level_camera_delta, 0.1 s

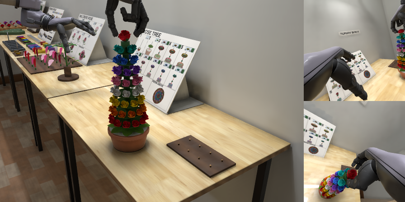R -69 120 758, -1 100 0, 98 1 18, 41, tips 15 19 124, 23 74 126, 5 75 125, -11 40 66, -27 38 60. L -284 210 1095, 58 75 -32, -81 56 -17, 96, tips 15 12 123, 26 -105 124, 5 -106 125, -16 -106 122, -40 -102 103. Base. Camera 468, 0 39 92, 100 0 0

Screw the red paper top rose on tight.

R500500500500500500499t500502500i500498500m500499500r500500499l500500499 L500500500t500500500i500500500m500500500
